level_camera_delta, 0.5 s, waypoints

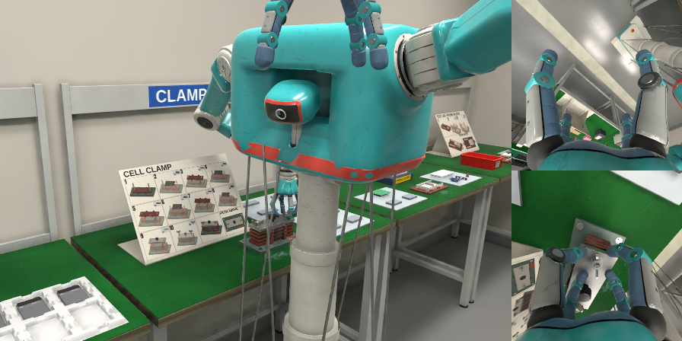R 114 525 1426, 0 100 0, 28 0 -96, 41, tips 0 -27 123, 28 0 123, 0 27 124, -28 0 123. L 62 -2 458, 0 100 0, -67 0 75, 126, tips 0 73 123, 73 0 123, 0 -73 123, -73 0 123. Base. Camera 614, 0 25 97, 100 -2 0

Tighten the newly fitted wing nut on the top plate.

R500500500500500500481t500510500i489500499m500489499r509500500 L500500500 B500500500
